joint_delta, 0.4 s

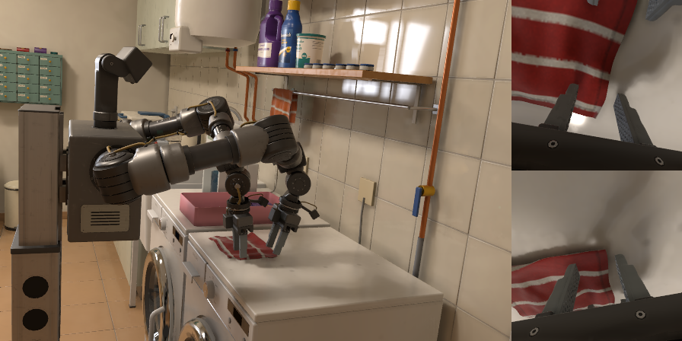R joints 109 9 -120 80 -69 38 -21, 537 -115 884, -26 5 -97, 1 -100 -5, 46. L joints 113 -21 -110 90 -67 16 21, 432 -113 878, 12 5 -99, 1 -100 -5, 46. Torso joints 636. Base. Camera -46 -1429 1375, 35 92 -18, 94 -34 8

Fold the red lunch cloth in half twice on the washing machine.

R485500497497508486501500 L486497491500505487502500 B500500500
